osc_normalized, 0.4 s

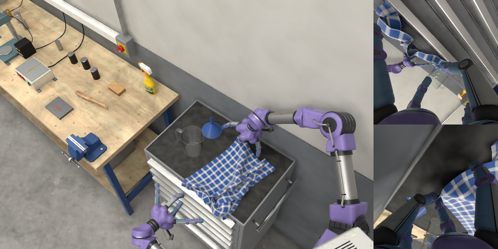R 647 -543 59, 30 -1 -95, 9 100 2, 0, tips 0 -8 181, 115 0 177, -1 9 183, -115 0 177. L 718 -94 22, -7 -97 -25, 2 25 -97, 41, tips 0 30 179, 146 0 158, 0 -30 179, -146 0 157. Camera 166 390 1640, 40 -43 -81, -80 -60 -7

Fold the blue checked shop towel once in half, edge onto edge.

[0.007, -0.079, 0.022, -0.082, 0.061, -0.078, 1.00, 0.000, 0.000, 0.000, 0.000, 0.000, 0.000, 0.000, 0.000, 0.000, 0.000, 0.000, 0.000, 0.129, -0.047, 0.037, 0.211, -0.006, 0.061, 0.59, 0.000, 0.000, 0.000, 0.000, 0.000, 0.000, 0.000, 0.000, 0.000, 0.000, 0.000, 0.000]
